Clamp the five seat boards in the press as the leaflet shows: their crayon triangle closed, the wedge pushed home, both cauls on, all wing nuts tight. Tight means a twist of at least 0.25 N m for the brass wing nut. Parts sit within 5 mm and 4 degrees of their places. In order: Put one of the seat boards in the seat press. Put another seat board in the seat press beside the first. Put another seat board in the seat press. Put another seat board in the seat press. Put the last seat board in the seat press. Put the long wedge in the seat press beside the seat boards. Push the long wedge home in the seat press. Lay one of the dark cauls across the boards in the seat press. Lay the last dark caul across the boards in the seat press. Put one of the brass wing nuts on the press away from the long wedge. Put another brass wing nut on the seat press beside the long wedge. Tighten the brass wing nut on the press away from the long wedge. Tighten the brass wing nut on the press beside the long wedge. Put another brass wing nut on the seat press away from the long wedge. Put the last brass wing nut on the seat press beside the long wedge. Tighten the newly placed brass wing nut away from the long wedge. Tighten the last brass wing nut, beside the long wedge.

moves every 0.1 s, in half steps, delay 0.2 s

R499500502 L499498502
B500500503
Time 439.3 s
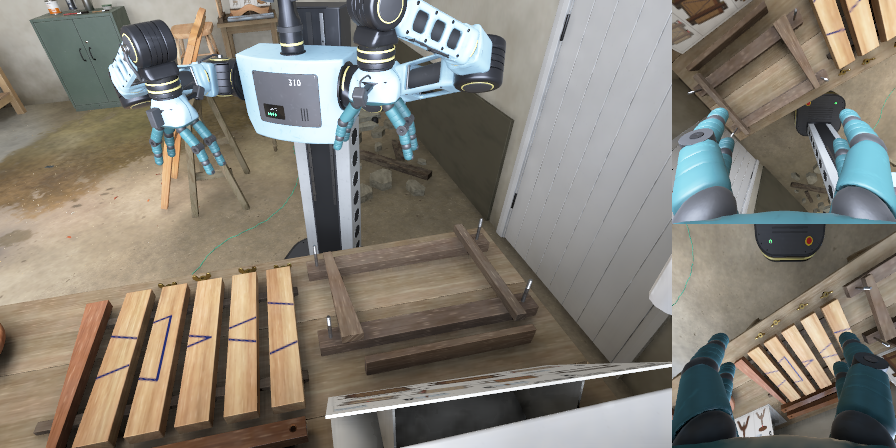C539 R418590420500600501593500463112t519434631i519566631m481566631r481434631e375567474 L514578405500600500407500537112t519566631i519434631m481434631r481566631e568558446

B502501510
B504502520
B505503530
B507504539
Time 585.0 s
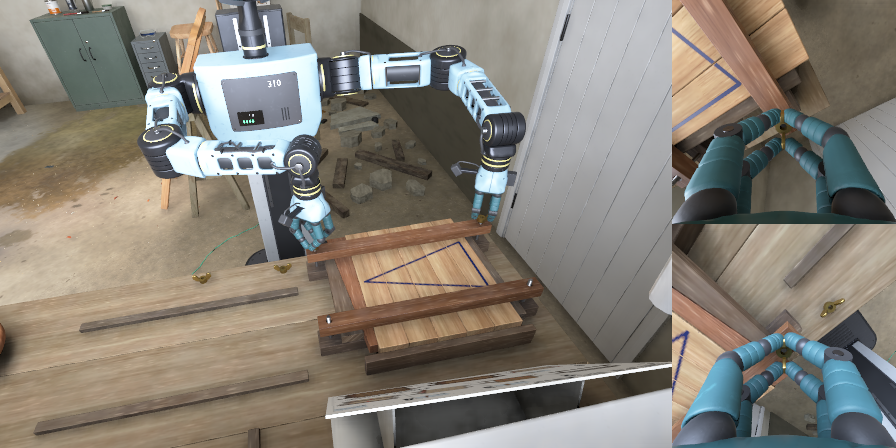C539 R480642413499600500415500553000t518492630i519508631m481508631r481492631e404588429 L583643433500600500536500593000t519506630i519491631m481492631r481508631e567576508

R496502501500590500500 L496498501500590500500
R497500503498622501500i500501500e502504501 L499496502500622500500i500499500
R497500503498632501500 L501496502500632500500r500499499
R499500502500634500500t500502499 L499498502500634500500i500502500e498494494
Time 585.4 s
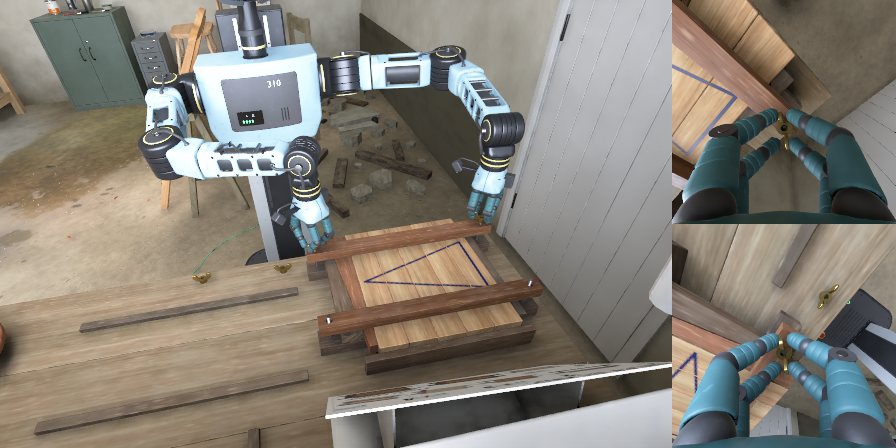C539 R479643413499600500446500584007t518488630i519511631m481512631r481489631e404590429 L582643433500600500572500569008t519511630i519486631m481488631r481514631e567577508

R498500501500636500500m500498499 L498498501500634500500i500502499
R498500501500636500500 L496498501500636500500i500503499r500497499
R499500502500636500500e502502501 L496500501500636500500
R499500502500636500500m500497499 L498500501499636498500i500503499
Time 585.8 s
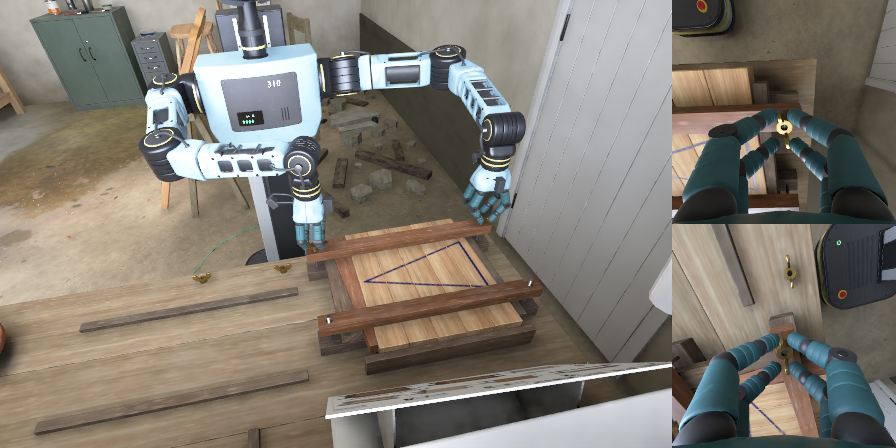C539 R478643412499600500516500599006t518489629i519511631m481513631r481489631e404591429 L582643433499600500600501504009t519511630i519486631m481488631r481514631e567576508

R499500502500636500500t500502500 L498498501499636498500r500496498
R498500501498636501500m500497499 L498498501500636500500r500496498
R498500501498636501500m500496499 L498498501500636500500r500496498
R498498501500636500500 L498498501500636500500i500503499e498496494
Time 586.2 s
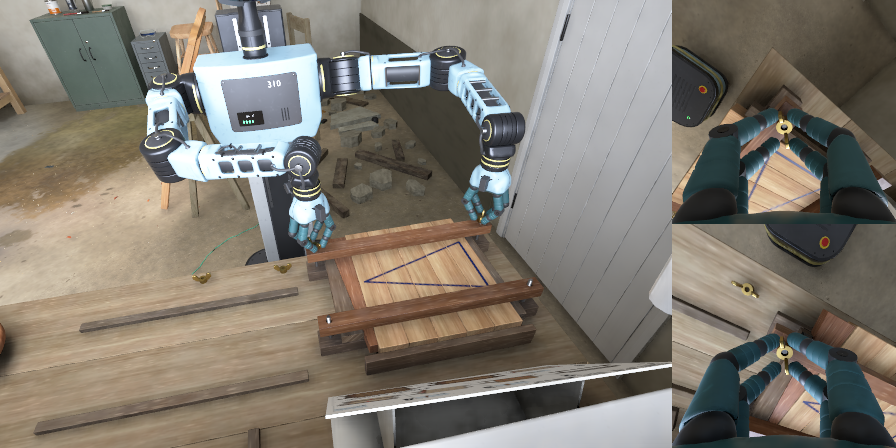C539 R478643413499600501584500554006t518489629i519511631m481512631r481489631e404591429 L582643433500600500569500428008t519511630i519487631m481488631r481513631e567577508

R496498501499636498500t500501499 L499498502500636500500
R496500501499634498500 L499498502500634500500
R496500499498634501500e503510503 L499498502500634500500
R496500501500636500500 L497498503498636501500
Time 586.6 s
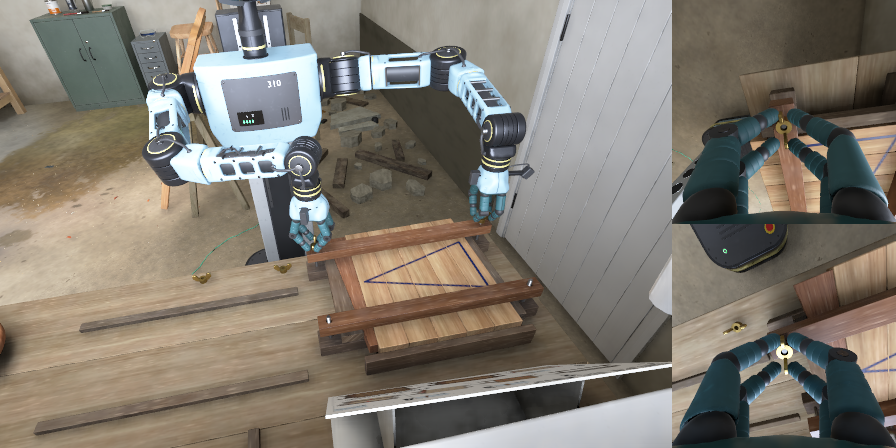C539 R478643414500600501597500474005t518490629i519511631m481511631r481489631e404594430 L582643433500600501493501400007t519511630i519487631m481488631r481512630e567577508

R498498501500636500500 L496500501498636501500
R498498501499636498500m500497499e502506501 L496500501500636500500i500502499r500497500
R496500501498636501500t500501500 L498500501500636500500r500497500
R496500501498636501500 L499498502500636500500e498496494
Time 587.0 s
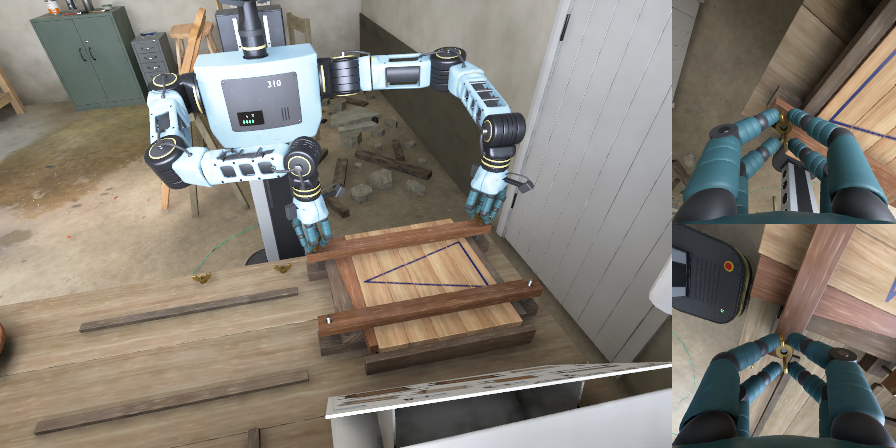C539 R478643414500600501545501411006t518489629i519511631m481511631r481489631e404596430 L582643434500600500421500438007t519511630i519488631m481488631r481512630e567578508

R498500501498634501500 L499498502500634500500
R499500502500634500500 L498498501500634500500
R498496501500626500500 L498494501500626500500
R499480502500574500500m500501500 L498478501500574500500r500498500
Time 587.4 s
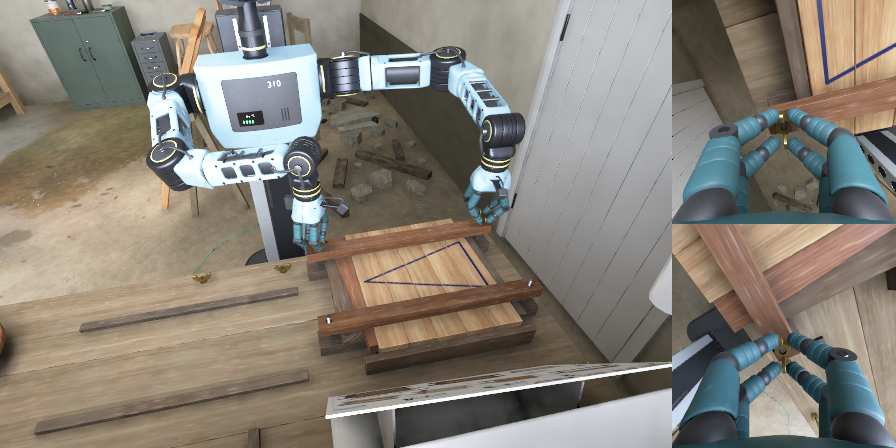C539 R479643414500600500464500407006t518489630i519511631m481510630r481489631e405598431 L582643434500600500401500517007t519511630i519488630m481488631r481511630e567577508

R501462502498510499500t500502499 L500460500500510500500
R499464502498444499500t500503499 L499462502500444500500r500498499
R498480501500402500500i500501500m500502500r500499500e498472494 L499478502500402500500i500499500r500499499
R496494501500380500500t500499501i500502500m500503501r500498500 L499492502500380500500t500502500i500498501m500499500r500502500
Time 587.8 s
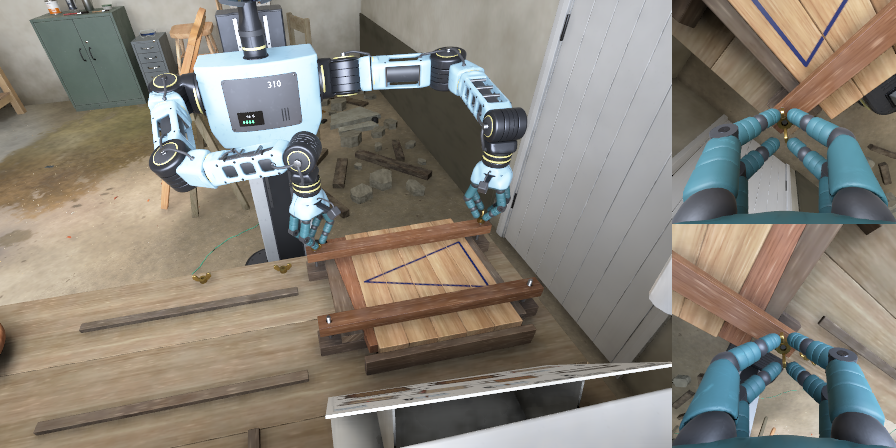C539 R479639414500600499438500421005t518490629i519511631m481510630r481489631e405598431 L582638433500600500411500545005t519511630i519489630m481488631r481510631e567577508

R498498501500372500500t500497502 L498498501500372500500r500503501e498494494
R497498503500370500500t500496502 L499498502500370500500i500498501r500503501
R496498501500370500500 L497496503499370498500t500501501
R496498501500370500500m500501500r500499500 L497498503499370498500
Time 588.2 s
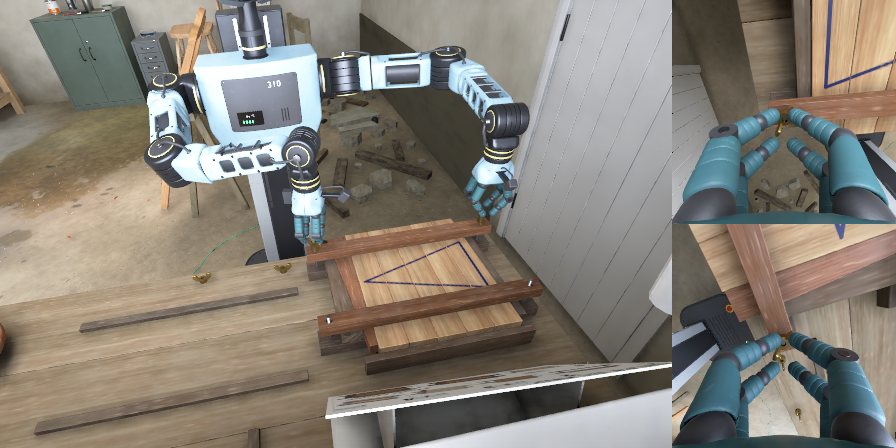C539 R479638414500600500500500400007t518489630i519513631m481512631r481488631e405595430 L582638434500600501402500481009t519512630i519488631m481487631r481512631e567577508

R498498501502372501500 L497498503499370498500
R498498501501372502500 L499500502500370500500e499496496
R498498501500372500500 L499500502500372500500
R499500502500370500500 L498498501500372500500
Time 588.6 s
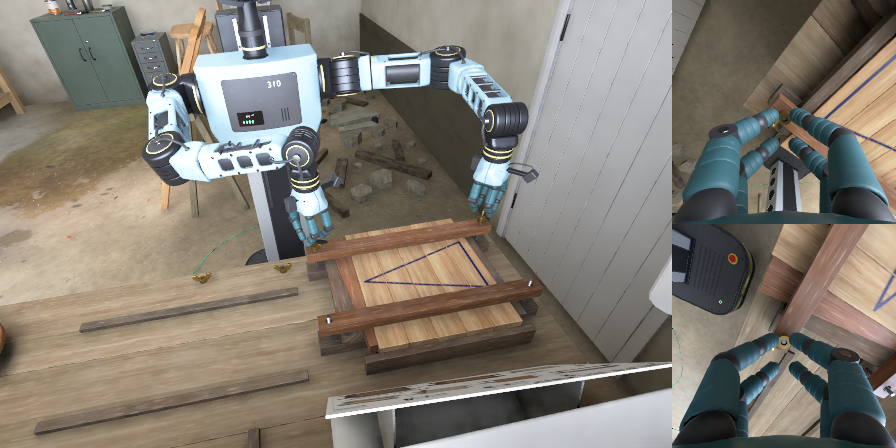C539 R478638414500600500572500430010t518487631i519513631m481513631r481487631e404593430 L582638434500600500446500416010t519513631i519487631m481487631r481513631e567577509

R497500503502370499500e499488498 L496498501500370500500
R496500501500370500500 L496498501500370500500
R498498501500370500500 L496500501500370500500
R499498502500370500500 L499498502500372500500e499496496
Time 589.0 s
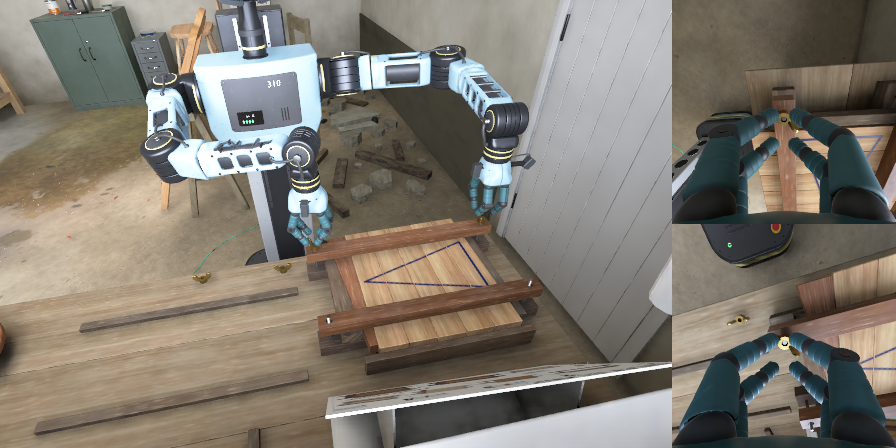C539 R478638413500600500600500503010t518487631i519513631m481514631r481486631e404592429 L582638433500600500522500403010t519513631i519487631m481487631r481513631e567576509

R499502502500378500500 L499502502500378500500
R499520502500416500500 L498518501500416500500
R499536502500466500500 L498536501500464500500
R499532502500534500500 L498532501500534500500
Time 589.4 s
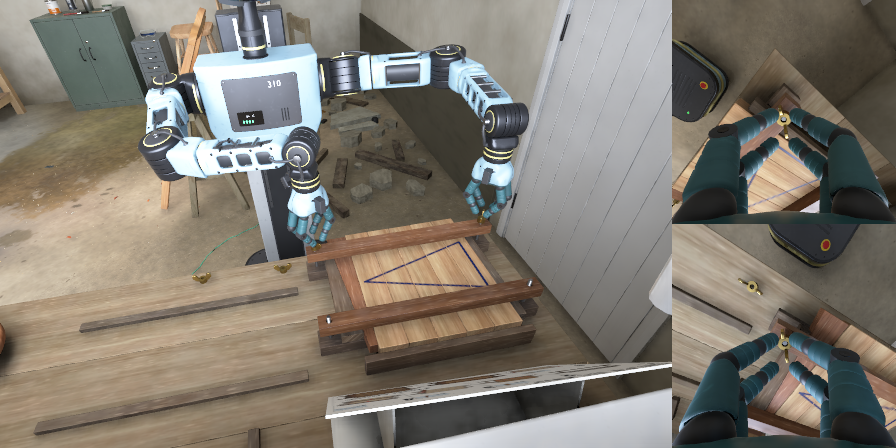C539 R478638413500600500570500572010t518487631i519513631m481514631r481486631e404590429 L582638433499600500584500445010t519513631i519487631m481487631r481513631e567576509

R499518502500588500500e505510503 L499516502499588498500
R499504502500622500500e502502501 L496502501499622498500
R497500503500632500500 L497498503499632498500
R496500501500634500500 L498498501500634500500e498498494
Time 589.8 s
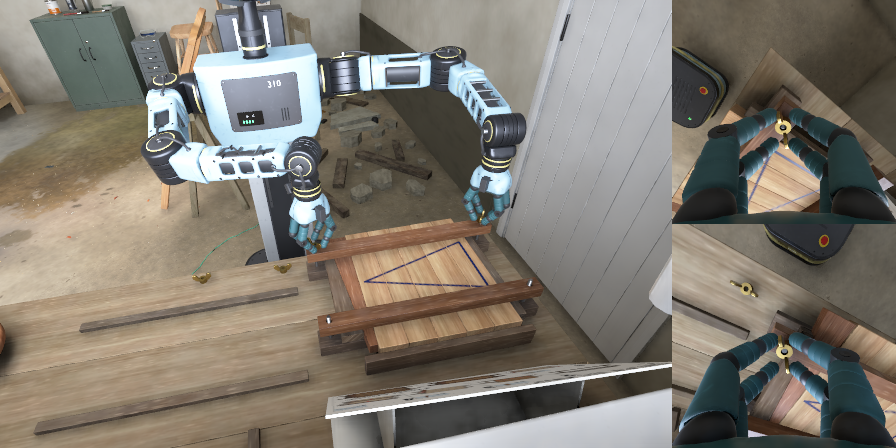C539 R478643413499600500584500554010t518487631i519513631m481514631r481486631e404593429 L582643433500600500569500428012t519513631i519485631m481487631r481513631e567577508

R496500501500636500500t501500500 L498498501500636500500
R496500501500636500500m500498500 L498498501500636500500
R498500501498636501500 L497498503500636500500i500502500
R498500501498634501500 L497498503500636500500i500503499
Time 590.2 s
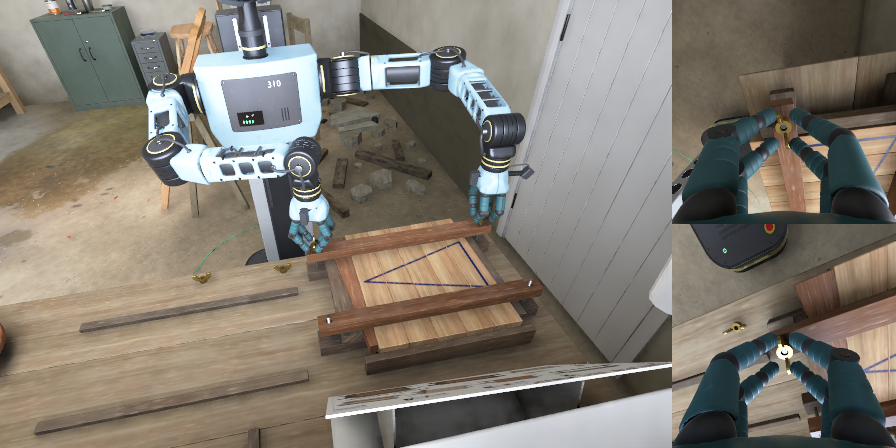C539 R478643414500600501596501474011t518486631i519513631m481515631r481486631e404594430 L582643433500600500493500400012t519513631i519485631m481487631r481514631e567577508

R499498502498634501500m500497499 L497498503500636500500e499500498
R497498503499636498500 L499498502500634500500
R497500503499636498500e499510502 L498498501500634500500i500503499r500498499
R496500501499636498500t500502499m500497499 L498498501500634500500
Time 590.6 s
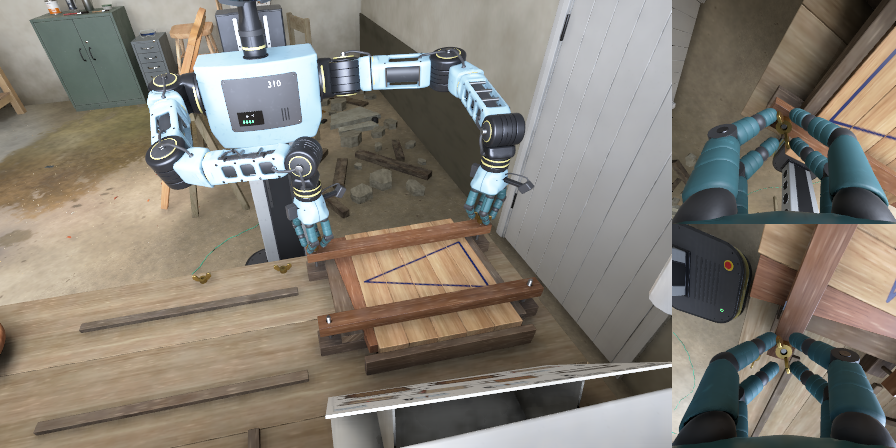C539 R478643414499600500546501411011t519485631i519513631m481514632r481486631e405597430 L582643434500600501421501439011t519513631i519486631m481487631r481515631e567578508

R496500501498634501500 L498498501500636500500i500503499
R497498503498634501500 L498498501500636500500e498496494
R499496502500626500500 L496494501500626500500
R501478502500574500500 L497476503500574500500i500503499r500498500
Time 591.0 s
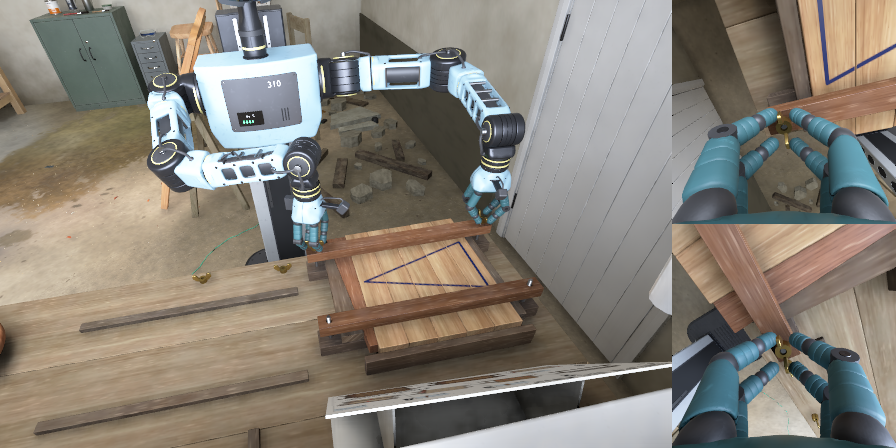C539 R479644414500600500464500407011t519486631i519513631m481513631r481486631e405599431 L582643434501600500401500517011t519513631i519486631m481487631r481514631e567578508

R500462500500510500500t499502499 L497460503500510500500r500497500
R498464501500444500500t499502499 L499464502500444500500
R496480501500402500500t499501500 L499480502500402500500i500501500r500499500
R496494501500380500500m500501500 L498494501500378500500i500499501r500501500
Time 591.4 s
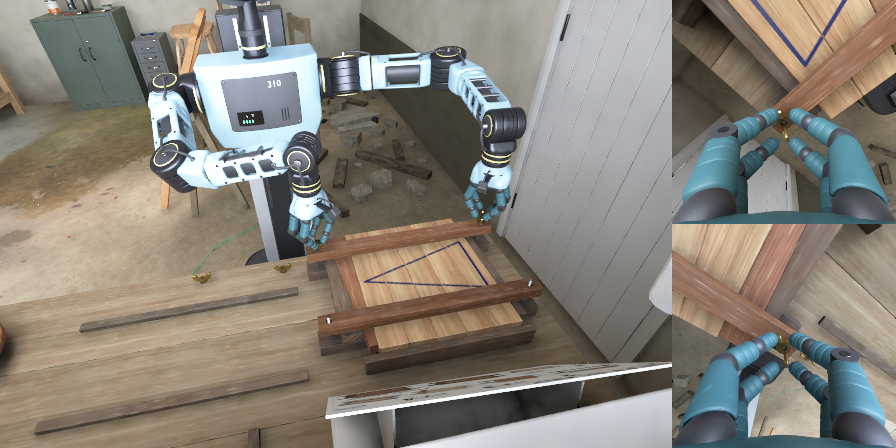C539 R479640414500600500434500425010t519487630i519513631m481512631r481486631e406600432 L582639434501600500414501551009t519513631i519488631m481487631r481513631e568577509

R498498501500372500500t500499501e497480495 L498500501500372500500i500498501
R498498501500370500500 L496500501500370500500
R496498501500370500500 L497498503500370500500i500499500e498494501
R497498503502370499500 L497496503499370498500
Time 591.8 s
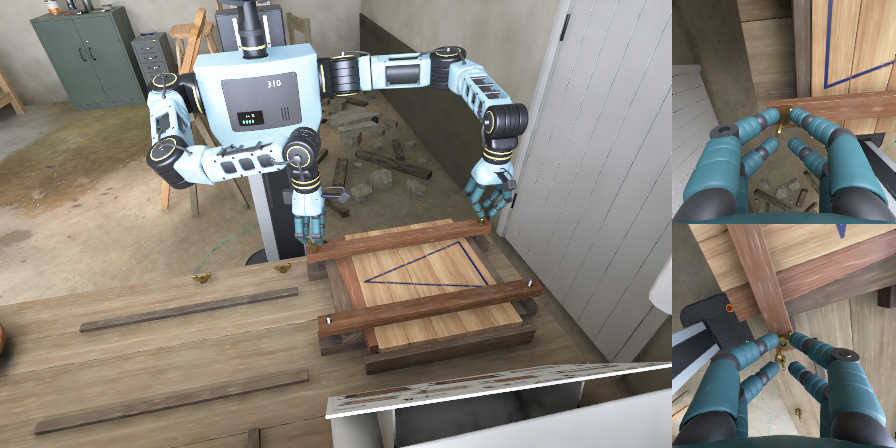C539 R479638414500600500500500400010t518487631i519513631m481513631r481486631e405596431 L582638434500600501402500481010t519513631i519487631m481487631r481513631e567577508

R498498501502372499500 L497496503499372498500
R498498501502372499500 L497498503500372500500
R498498501500370500500 L497498503500370500500
R498498501500370500500e499486498 L498498501500370500500
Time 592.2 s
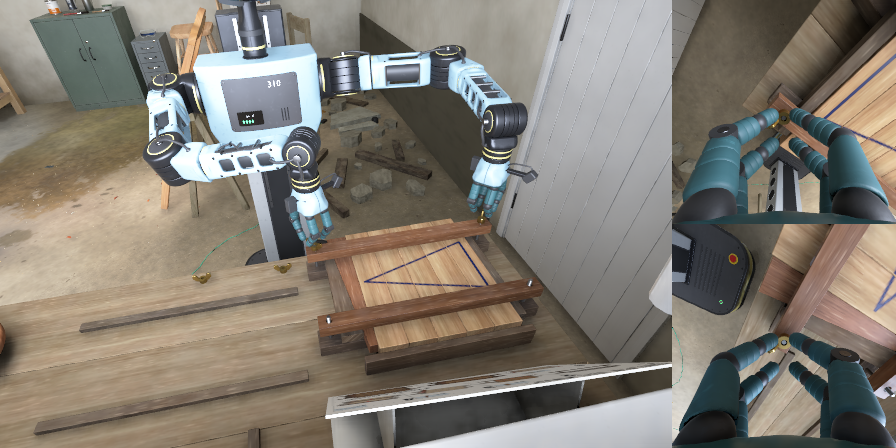C539 R478638414500600501572500430010t518486631i519513631m481513631r481486631e405594430 L581638434500600500445500416010t519513631i519487631m481487631r481513631e567576509

R499498502500370500500 L498496501499370498500e498494494
R499498502500372500500 L498498501499372498500
R497498503500378500500 L496498501500378500500
R497498503500416500500 L496498501500416500500
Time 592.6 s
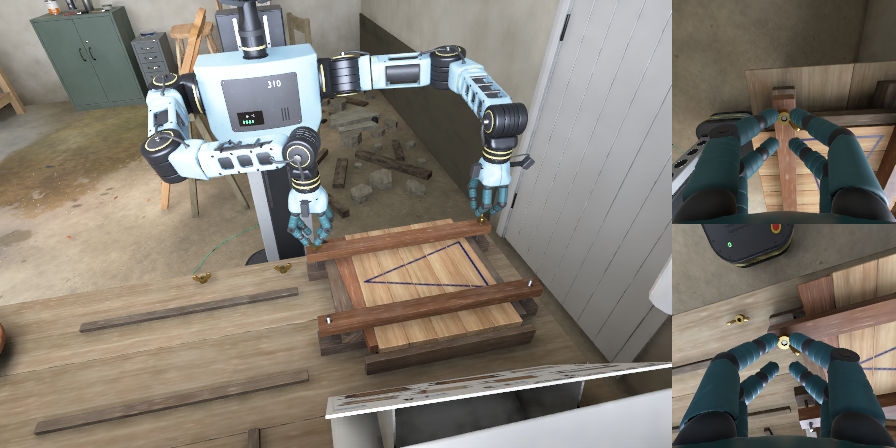C539 R478638413499600500600501503010t518486631i519513631m481513631r481486631e404592429 L581638433500600500522500403010t519513631i519487631m481487631r481513631e567576509

R498500501500458500500 L499498502500456500500
R498500501 L499498502
R498498501500498500500 L499498502500498500500
hold
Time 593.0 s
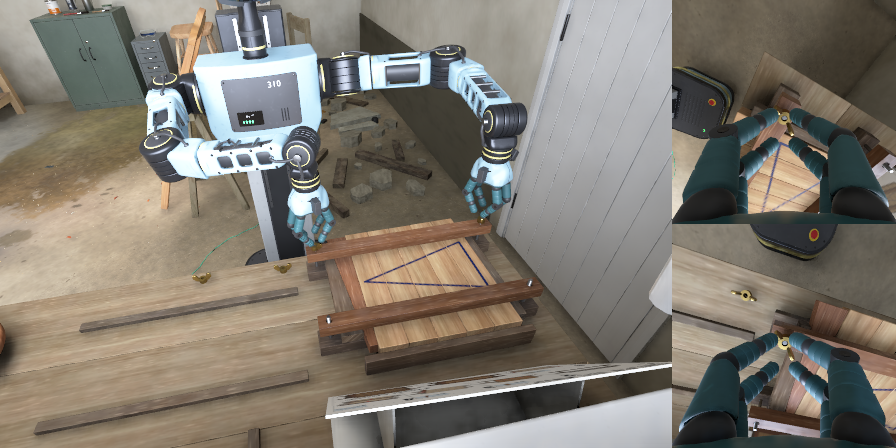C539 R478638413499600500588500548010t518486631i519513631m481513631r481486631e404591429 L581638433500600500565500424010t519513631i519487631m481487631r481513631e567576509

hold
R497500503500456500500 L496498501500456500500
R497504503500418500500 L498502501500418500500
R497520503500424500500e500500500 L500520500500424500500
R497534503500466500500 L501536498500468500500
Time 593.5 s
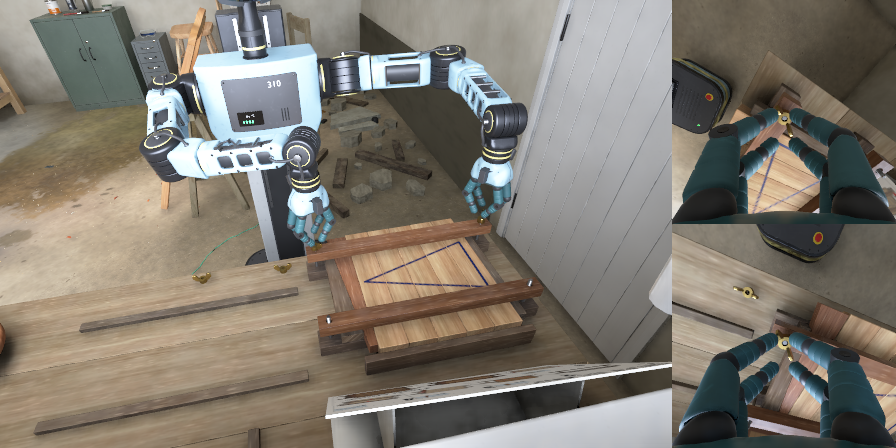C539 R478638413499600500580500560010t518486631i519513631m481513631r481486631e404591429 L581638433500600500575500433010t519513631i519487631m481487631r481513631e567576509

R497530503500534500500 L500534500500534500500
R499518502500588500500 L498516501500588500500e498498492
R498504501500622500500 L497504503498622501500e499496498
R498500501500634500500m500499500 L499498502498634501500
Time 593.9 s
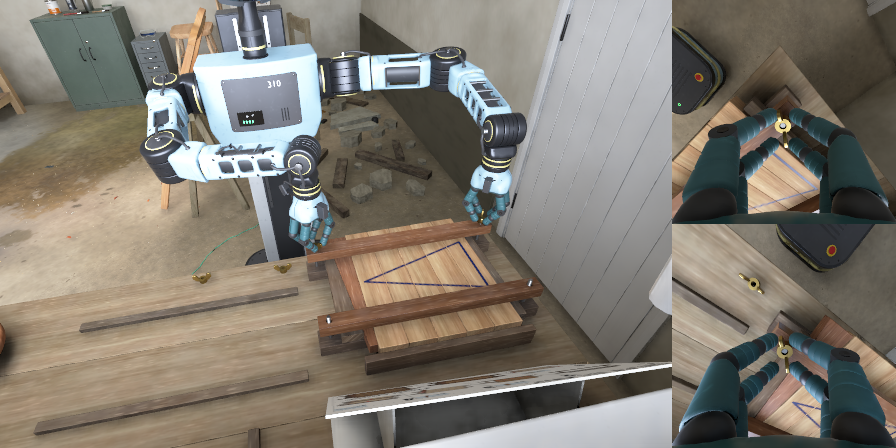C539 R478643413499600500573500568010t518486631i519513631m481514631r481486631e404592429 L582643433500600501581501442012t519513631i519485631m481487631r481513631e567577508

R496500501499636498500t501500500 L499498502499636498500
R498500501498636499500e501508502 L499498502499634498500
R498500501500634500500m500498500 L497498503500634500500i500502499
R498500501500634500500m500497500 L497498503500634500500i500503499
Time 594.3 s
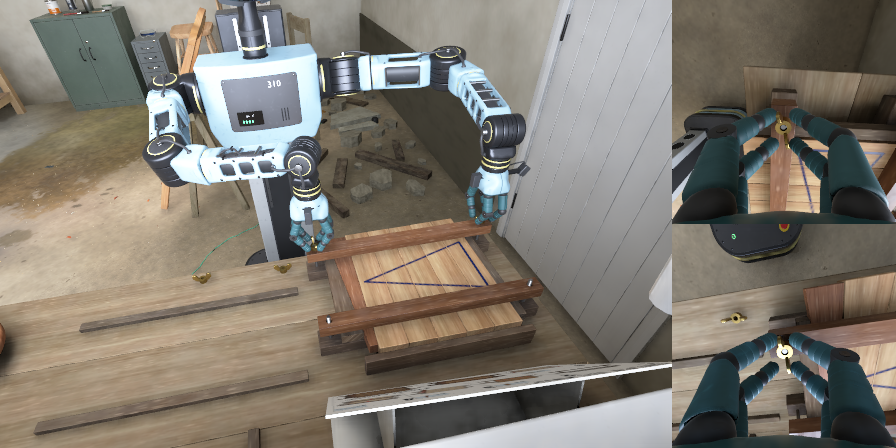C539 R478643414500600501600500494011t518486631i519513631m481515631r481486631e404594430 L582643433500600500514500401012t519513631i519485631m481487631r481514631e567577508

R498500501500636500500 L497498503500636500500
R498500501498636501500m500497499 L498498501500636500500
R499500502498636501500m500497499e505512505 L498498501500636500500i500503499r500498499e501496498
R499498502499634498500t499502499 L498498499500636500500
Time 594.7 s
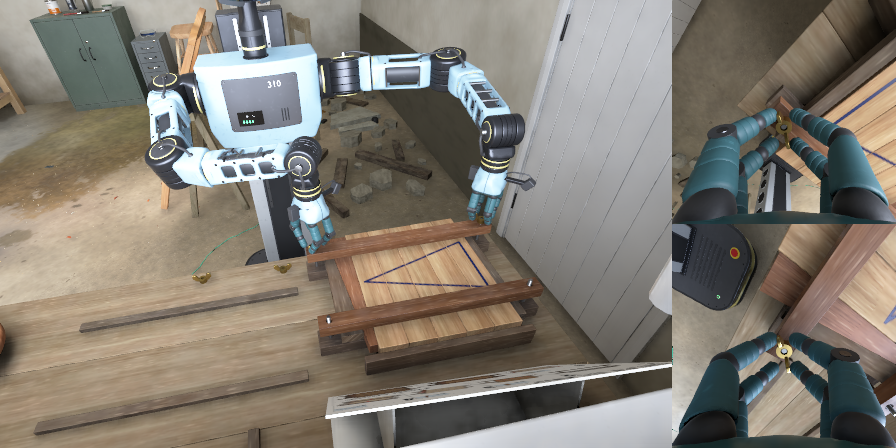C539 R478643414500600501563501422011t519486631i519513631m481514632r481486631e404596430 L582643434500600501436501423012t519513631i519485631m481487631r481515631e567578508

R499498502499634498500 L498496501500636500500
R498498501499634498500 L498496501500634500500i500503499
R496500501498636501500e503512505 L499496502500634500500
R498496501498626501500m500497498 L499494502500624500500i500504499r500498500
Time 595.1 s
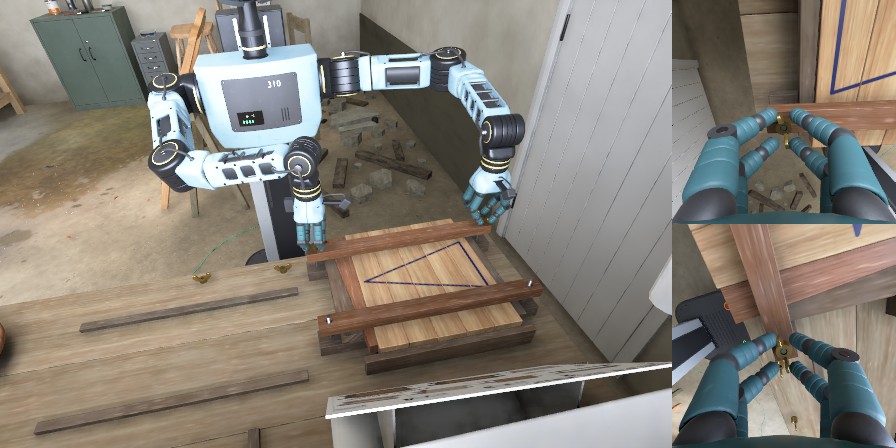C539 R479643414500600500485500401011t518486631i519513631m481514632r481486631e405599431 L582643434501600501400501496011t519513631i519486631m481487631r481514631e567577508

R498478501500574500500 L499478502500574500500
R500462500500510500500 L499462502500510500500
R498464501500444500500m500498499 L499464502500444500500r500497499e499490496
R499480502500402500500m500500501 L497478503500402500500i500501500r500498499e499492496
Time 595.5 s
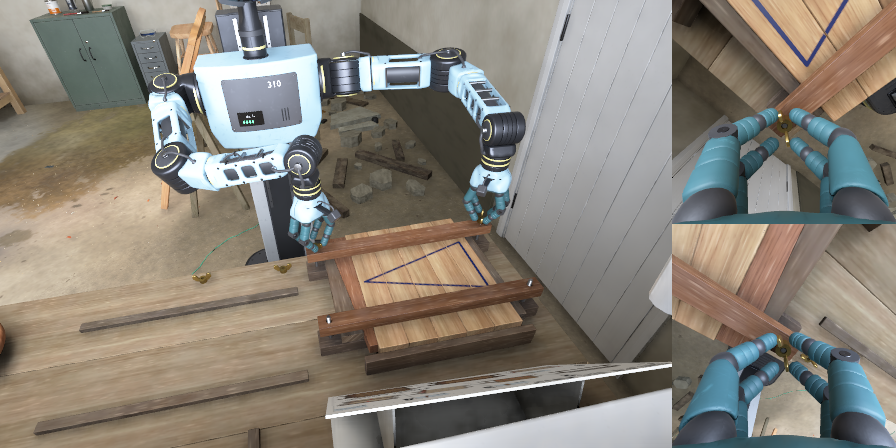C539 R480641414500600500429500429011t518486631i519513631m481513630r481486631e406601432 L582642433501600500417501555010t519513631i519487631m481487631r481515632e567578508

R498492501500380500500t501500500m500502501 L496492501500380500500i500498501r500501500e498492494
R498498501500372500500 L498498501500372500500r500501500
R496498501500370500500 L498498501500370500500
R497500503500370500500 L496498501500370500500
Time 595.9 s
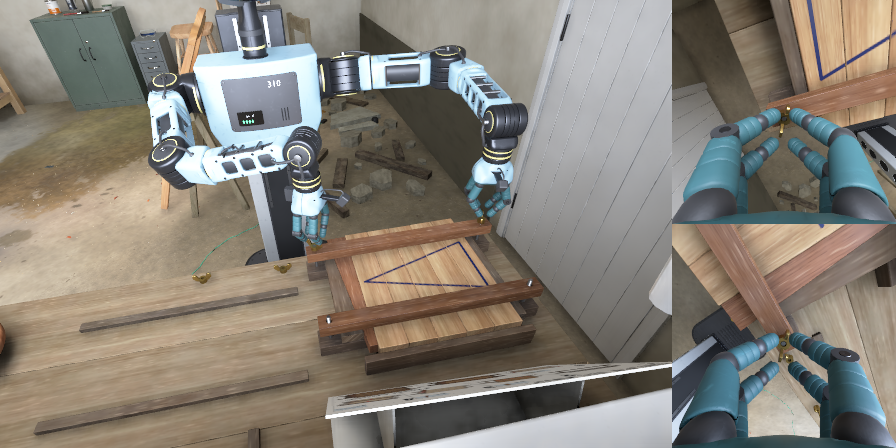C539 R479638414500600500480500402010t518487631i519513631m481512631r481486631e406597431 L582638434500600500400500501009t519513631i519488631m481487631r481513631e567576508

R497500503502370499500 L497498503499370498500i500499500
R499500502502372499500 L499498502499372498500
R498500501500372500500e499484496 L499498502499372498500e499496498
R498498501500370500500 L498498501500372500500
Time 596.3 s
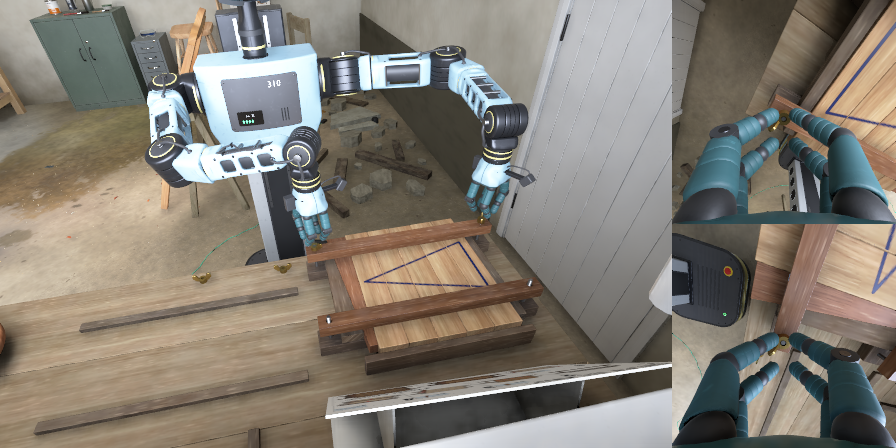C539 R478638414500600500557500418010t519487631i519513631m481513631r481486631e405595430 L582638434500600501430501428010t519513631i519487631m481487631r481513631e567577508

R496498501500370500500 L498496501498370501500
R499498502500370500500 L498498501500370500500
R499500502500372500500 L498498501500370500500
R497500503500372500500 L499500502500370500500
